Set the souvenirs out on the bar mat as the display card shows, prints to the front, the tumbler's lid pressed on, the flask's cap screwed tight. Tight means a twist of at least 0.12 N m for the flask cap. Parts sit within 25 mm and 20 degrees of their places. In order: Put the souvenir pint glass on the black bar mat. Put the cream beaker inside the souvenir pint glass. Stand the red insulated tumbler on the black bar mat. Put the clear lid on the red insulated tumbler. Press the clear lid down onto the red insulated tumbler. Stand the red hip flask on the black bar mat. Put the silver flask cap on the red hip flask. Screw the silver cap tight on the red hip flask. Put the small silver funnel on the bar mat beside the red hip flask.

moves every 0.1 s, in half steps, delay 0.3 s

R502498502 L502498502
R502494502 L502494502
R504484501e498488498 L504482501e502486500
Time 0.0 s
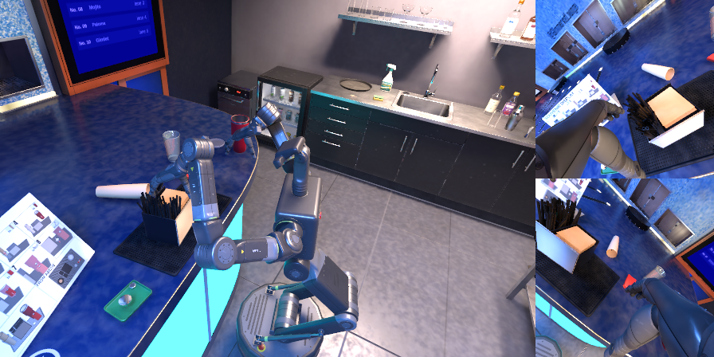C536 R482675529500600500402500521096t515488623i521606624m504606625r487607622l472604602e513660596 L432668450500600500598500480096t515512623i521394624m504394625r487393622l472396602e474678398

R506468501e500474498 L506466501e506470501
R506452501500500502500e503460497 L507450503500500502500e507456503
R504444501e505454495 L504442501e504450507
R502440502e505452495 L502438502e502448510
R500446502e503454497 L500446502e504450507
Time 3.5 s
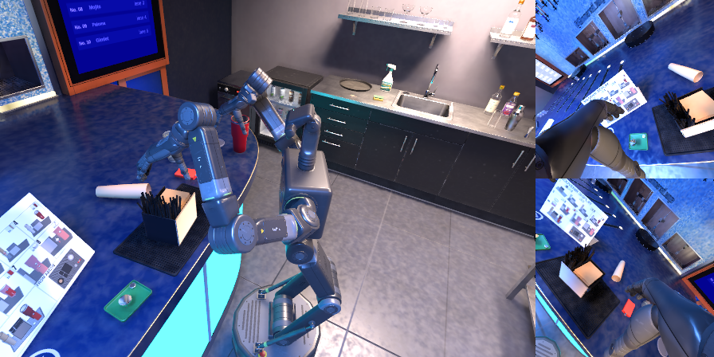C536 R472640514500600500400500503096t515488623i521606624m504606625r487607622l472604602e492627583 L436633427500600500600500497096t515512623i521394624m504394625r487393622l472396602e487644384

hold
hold
hold
R479520525492502500500e517512537
R455544543484504502500e535526574
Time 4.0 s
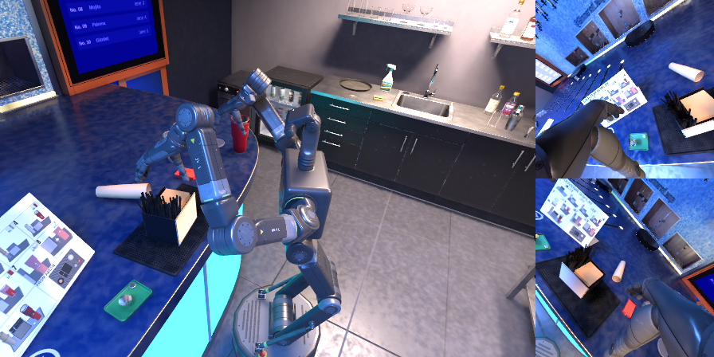C536 R471640512500600500400500503096t515488623i521606624m504606625r487607622l472604602e492627582 L435633426501600501600499497096t515512623i521394624m504394625r487393622l472396602e487644383

R433562565478506501500e546542600
R427564574476506501500e536560594
R424562579480506501500e521572581
R422560580484508502500e513574567
R425548585494512501500
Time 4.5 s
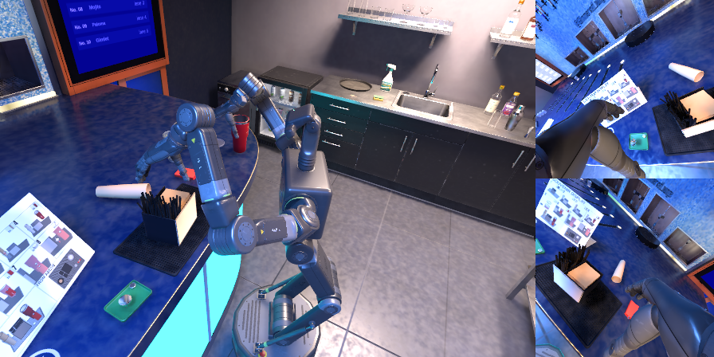C536 R462649520500600490400501506096t515488623i521606624m504606625r487607622l472604602e497631593 L435633426500600501600500497096t515512623i521394624m504394625r487393622l472396602e487644384

R428540590500514502500
R434532595509516502500
R437528599513518501500
R437524603518518500500
R438520605520518499500
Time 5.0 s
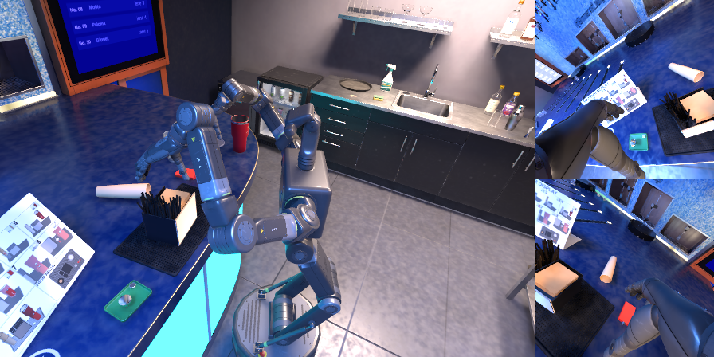C536 R445660538499598482401501513096t515488623i521606624m504606625r487607622l472604602e501646608 L435633426500600500600500497096t515512623i521394624m504394625r487393622l472396602e487644383

R439518600520518499500
R438518596518518500500e498506500
R437520590516516500500e496504499
R434524589515516501500
R429528586510514500500
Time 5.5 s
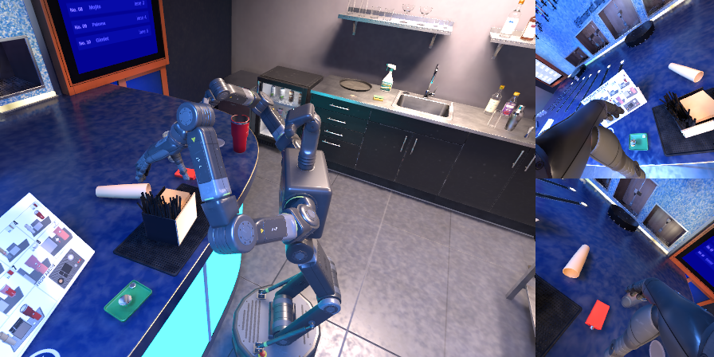C536 R428667565498600497404499528096t515488623i521606624m504606625r487607622l472604602e502652612 L435633426500600500600500497096t515512623i521394624m504394625r487393622l472396602e487644383

R423534585508512498500
R418540580502508500500
R416546573498506500500
R419546566494506501500
R427542558494506501500
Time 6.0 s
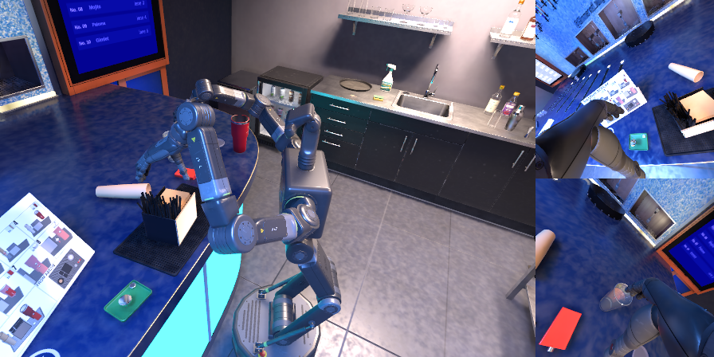C536 R411674586500600506408497539096t515488623i521606624m504606625r487607622l472604602e499655611 L435633426500600500600500497096t515512623i521394624m504394625r487393622l472396602e487644383

R437536547494504501500
R448530534
R460520524497502503500
R471512517
R484506510
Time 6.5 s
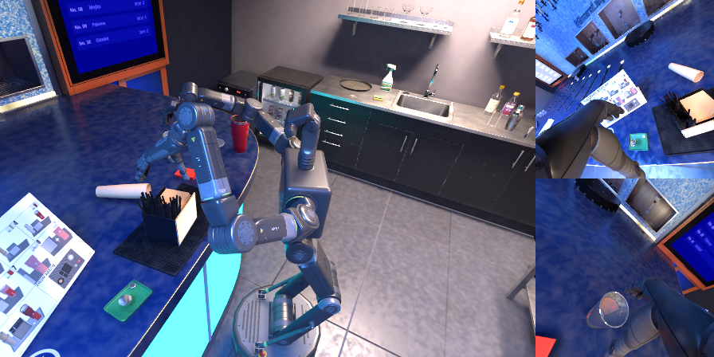C536 R393685601501600502410500543096t515488623i521606624m504606625r487607622l472604602e491659606 L435633426500600500600500497096t515512623i521394624m504394625r487393622l472396602e487644383

hold
R500498500
hold
hold
hold
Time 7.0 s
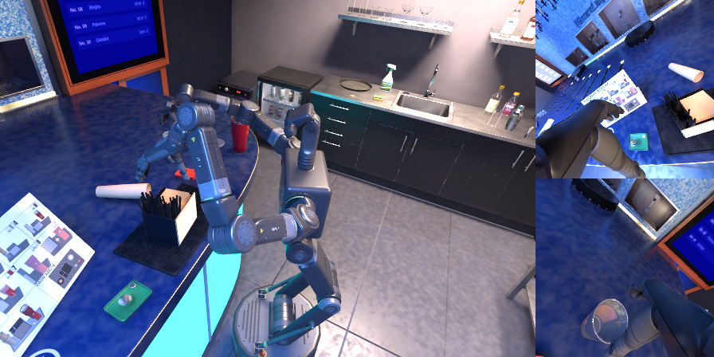C536 R388688605500600500410500543096t515488623i521606624m504606625r487607622l472604602e486661602 L435633426500600500600500497096t515512623i521394624m504394625r487393622l472396602e487644383

hold
hold
R505496497
R505494497
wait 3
R502526498498500500500
R502552498498500498500
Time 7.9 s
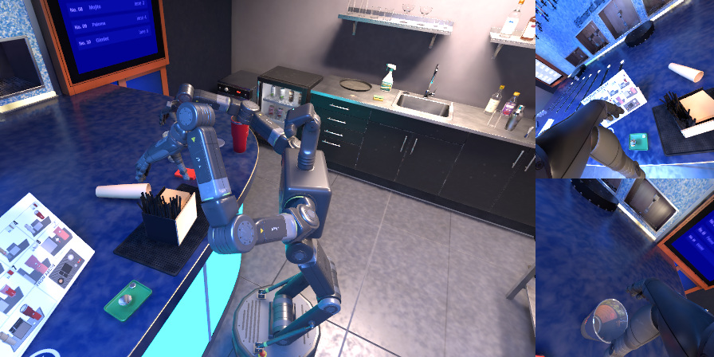C536 R388688604500600500410500543096t515488623i521606624m504606625r487607622l472604602e486661603 L435633426500600500600500497096t515512623i521394624m504394625r487393622l472396602e487644383

R504564499
R504552499
R504538499
R504526499
R504514501
R504506501
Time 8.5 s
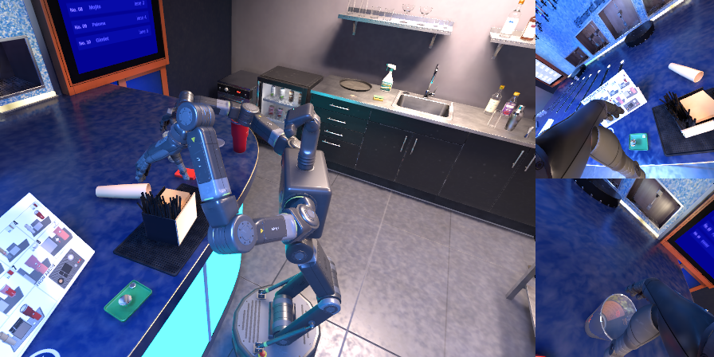C536 R388698604501600499410501543096t515488623i521606624m504606625r487607622l472604602e487665605 L435633426500600500600500497096t515512623i521394624m504394625r487393622l472396602e487644383

R502500500
R502498500
hold
hold
Rt500504501i500495501m500495500r500495500l500497502
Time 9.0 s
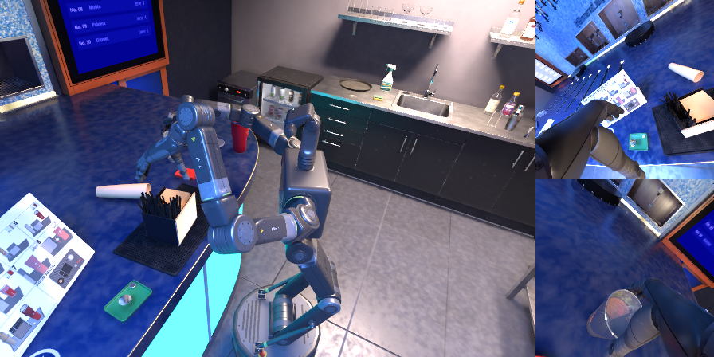C536 R388702604501600499410501543096t515488623i521606624m504606625r487607622l472604602e488667606 L435633426500600500600500497096t515512623i521394624m504394625r487393622l472396602e487644383

hold
Ri500495501m500495500r500495500l500497502
Rt500507500i500494500m500495500r500495500l500496502
Rt500506500i500494500m500495500r500495500
Rt500506500i500501500m500495500r500495500l500497501
Rt500505500i500503500m500495500r500495500l500499501
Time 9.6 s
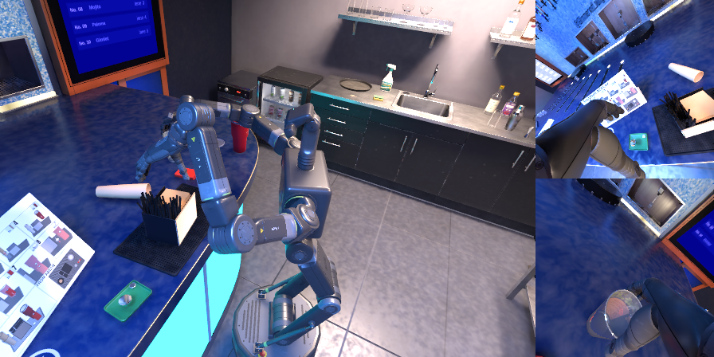C536 R388702604501600499410501543094t515492624i521601625m504601625r488601622l472601604e488667606 L435633426500600500600500497096t515512623i521394624m504394625r487393622l472396602e487644383

Rt500506500m500495500r500495500
Rt500506500m500499500r500495500l500496502
Rt500508501i500495501m500498500r500498500l501498501
Rt501524500i500486502m500493500l501496502
Rt502540495i499478502m500487499
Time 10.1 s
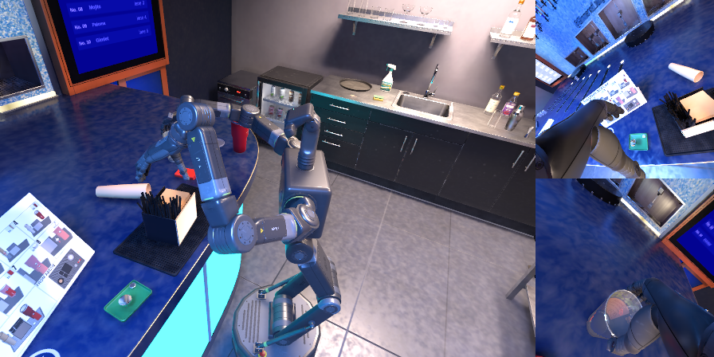C536 R388702604501600499410501543081t515501624i521600625m504595625r488593622l472598606e488667606 L435633426500600500600500497096t515512623i521394624m504394625r487393622l472396602e487644383

Rt502545492i499477501m500485499
Ri499477501m500484499r500499500
Ri499477501m501484499l500499500
Rt503544491
hold
R502494500
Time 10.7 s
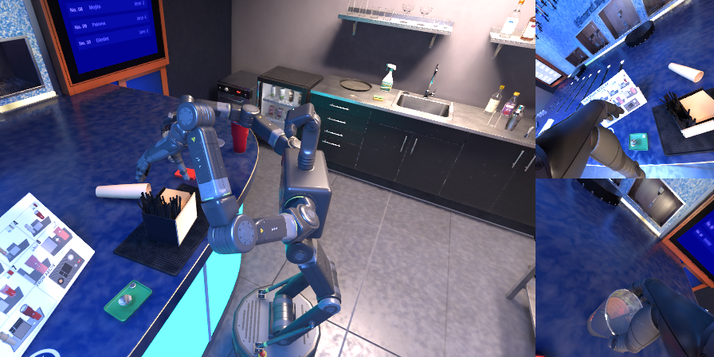C536 R388702604501600499410501543076t515505625i521596625m503595625r488591622l473593608e488667606 L435633426500600500600500497096t515512623i521394624m504394625r487393622l472396602e487644383

R502480500
R503460497
R510436491498506500500
R523424484498516500500
R537432475500528500500
R548450468502536500500
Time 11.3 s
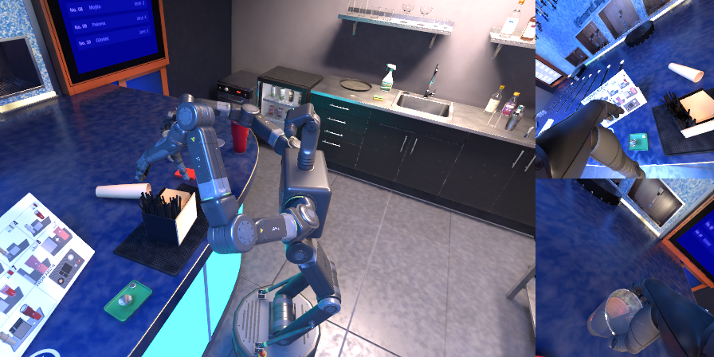C536 R388700605501600499410501543076t515505625i521596625m504595625r488591622l473592608e487666605 L435633427501600500600499497096t515512623i521394624m504394625r487393622l472396602e487644383

R554468467500542500500
R553474471500544500500
R553480471500544498500e507476496
R552482469500544498500
R552480468500544498500
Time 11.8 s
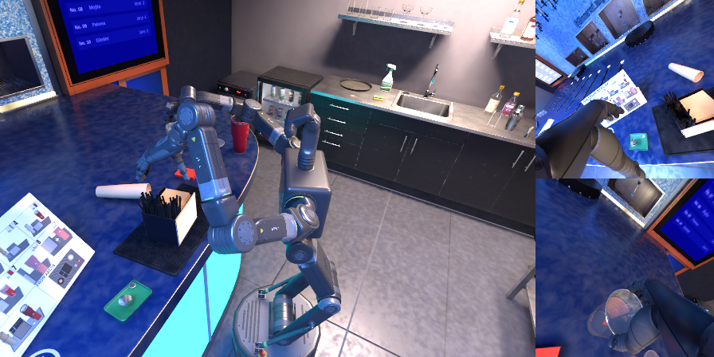C536 R396687599500600499422501562076t515505625i521597625m504595625r488591622l473592608e490659605 L435633426500600500600500497096t515512623i521394624m504394625r487393622l472396602e487644383

R550480468500544498500
R552480469500544498500
R552478469500546498500e498466482
R554478469500544498500e503454479
R554480467502544498500e507446476
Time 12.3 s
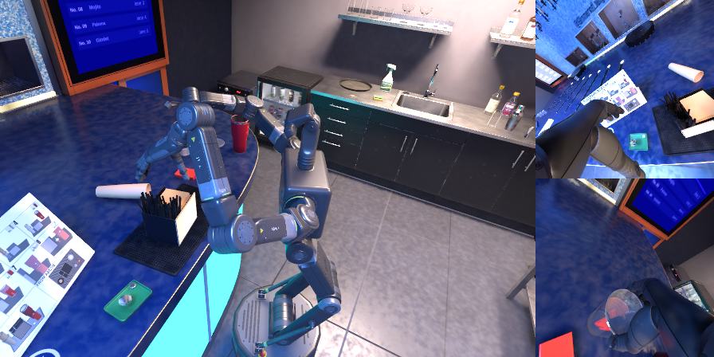C536 R408683593500600498449502586076t515505625i521597625m504595625r488591622l473592608e491655604 L435633426500600500600500497096t515512623i521394624m504394625r487393622l472396602e487644383

R555482465502544498500e506448472
R555482463500544498500e507446470
R555482461500544498500e510440463
R553482461500544498500e515432458
R555482461500544498500e518430453
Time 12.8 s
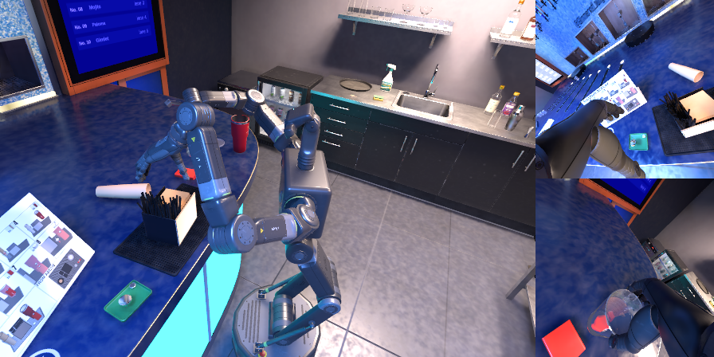C536 R419680586500600498479502598076t515505625i521597625m504595625r488591622l473592608e492645600 L435633426500600500600500497096t515512623i521394624m504394625r487393622l472396602e487644383

R555484461500544498500e518436453
R553486461500544498500e515444451
R550486460500544498500e513450450
R550488460500544500500t504543492m501483499e515454451
R554488459500544500500e516458455
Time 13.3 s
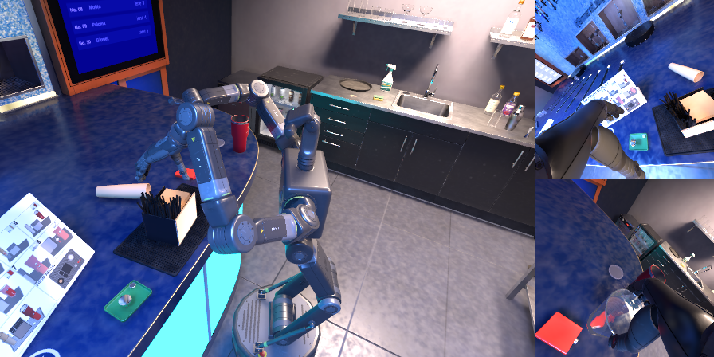C536 R432677576500600498519502598076t515505625i521597625m504595625r488591622l473592608e496630591 L435633426500600500600500497096t515512623i521394624m504394625r487393622l472396602e487644383

R554488459500544498500e517462457
R554488459500544498500e516466461
R550490458500542498500e514472464
R548490458500542498500e513476468
R546492459500544498500e512480471
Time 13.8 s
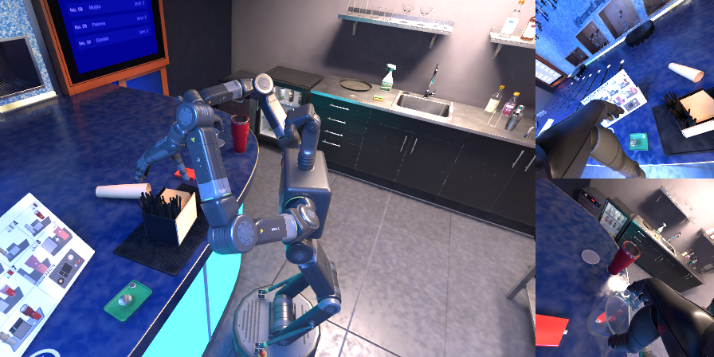C536 R444674566499600499553502585076t516505625i521597625m504595625r488591622l473592608e500619580 L435633426500600500600500497096t515512623i521394624m504394625r487393622l472396602e487644383

R544490461500544498500e514484478
R543490463498544500500e514488489
R541488466498544500500e512492497
R540488468500544500500e511496502
R538488469500542498500e507502511
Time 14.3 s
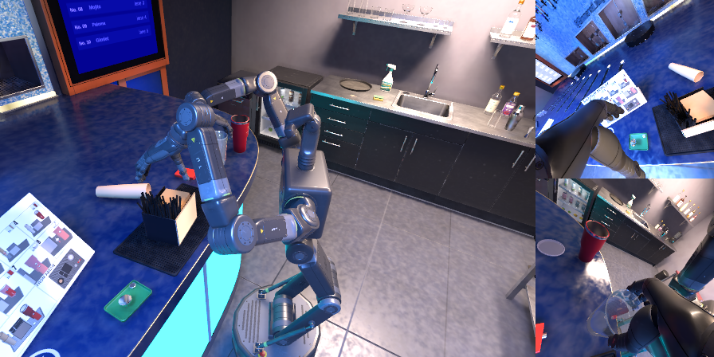C536 R455673556500600499580501560076t516505625i521597625m504595625r488591622l473592608e504613573 L435633426500600500600500497096t515512623i521394624m504394625r487393622l472396602e487644383

R536488471500544498500e503508524
R533488474498544498500e502512534
R531488476498544498500e501516541
R530488479498544500500e502520543
R526486480500544500500e502522543
